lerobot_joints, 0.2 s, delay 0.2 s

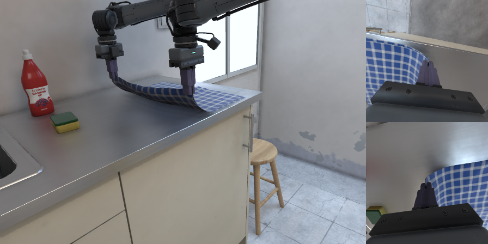R joints 3 6 4 84 -62 -84 -67, 411 -243 1001, 0 0 -100, -82 -57 0, 3. L joints -18 24 -40 112 -41 -81 32, 171 98 1002, 0 0 -100, 82 58 0, 3. Torso joints 754. Base. Camera 303 820 1203, -14 -92 -38, -98 17 -7
{"right_j1.pos": 3.1, "right_j2.pos": 5.7, "right_j3.pos": 4.3, "right_j4.pos": 83.9, "right_j5.pos": -62.5, "right_j6.pos": -83.8, "right_j7.pos": -66.9, "right_grip.pos": 3, "left_j1.pos": -17.7, "left_j2.pos": 24.2, "left_j3.pos": -40.0, "left_j4.pos": 112.3, "left_j5.pos": -41.3, "left_j6.pos": -81.3, "left_j7.pos": 31.5, "left_grip.pos": 3, "t1.pos": 754.3, "forward.pos": 0.0, "left.pos": 0.0, "turn_left.pos": 0.0}

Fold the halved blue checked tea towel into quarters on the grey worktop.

{"right_j1.pos": 14.4, "right_j2.pos": 7.3, "right_j3.pos": -8.2, "right_j4.pos": 65.3, "right_j5.pos": -52.8, "right_j6.pos": -84.0, "right_j7.pos": -66.7, "right_grip.pos": 6, "left_j1.pos": -21.3, "left_j2.pos": 8.5, "left_j3.pos": -15.2, "left_j4.pos": 101.3, "left_j5.pos": -57.4, "left_j6.pos": -79.2, "left_j7.pos": 18.8, "left_grip.pos": 6, "t1.pos": 754.2, "forward.pos": 0.0, "left.pos": 0.0, "turn_left.pos": 0.0}
